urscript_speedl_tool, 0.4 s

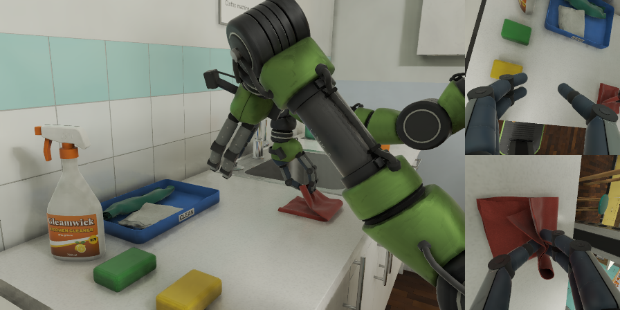R 208 319 949, 53 80 -28, 71 -60 -38, 0, tips 0 -8 146, 12 5 148, -12 4 147. L -3 149 590, -32 88 35, 41 -21 89, 44, tips 0 31 145, 12 -30 147, -12 -30 147. Base. Camera 381, 0 24 97, 100 -1 0

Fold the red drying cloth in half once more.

speedl(in_tool([0.000, -0.004, 0.000, -0.01, 0.00, 0.00]), a=5) # right
rq_move(255) # right
set_thumb([0.000, 0.000, 0.000]) # right
set_index([0.000, 0.000, 0.000]) # right
set_middle([0.000, 0.000, 0.000]) # right
speedl(in_tool([0.000, 0.000, 0.000, 0.00, 0.00, 0.00]), a=5) # left
rq_move(165) # left
set_thumb([0.000, 0.000, 0.000]) # left
set_index([0.000, 0.000, 0.000]) # left
set_middle([0.000, 0.000, 0.000]) # left
set_base([0.000, 0.000, 0.000])
